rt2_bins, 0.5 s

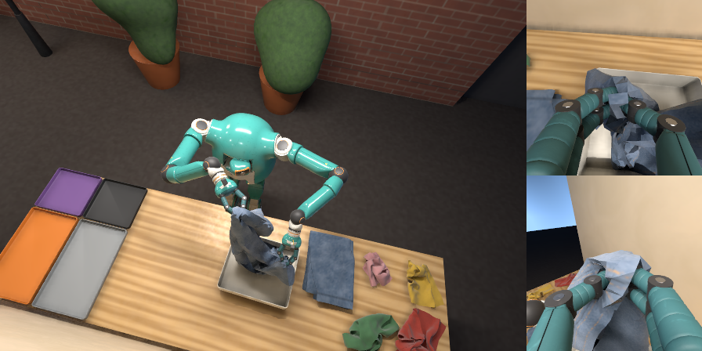R 519 125 1420, 70 71 -9, 71 -71 0, 0, tips 0 -12 145, 12 5 148, -12 5 148. L 580 366 1083, 71 0 -70, 0 -100 0, 0, tips 0 13 146, 12 -4 147, -12 -3 147. Base. Camera 921 254 2483, -48 -6 -87, -22 97 5

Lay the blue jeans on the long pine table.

0 128 128 128 128 128 128 255 128 128 128 128 128 128 128 128 128 128 128 128 128 128 128 92 128 163 133 128 93 131 128 92 131 128 128 128
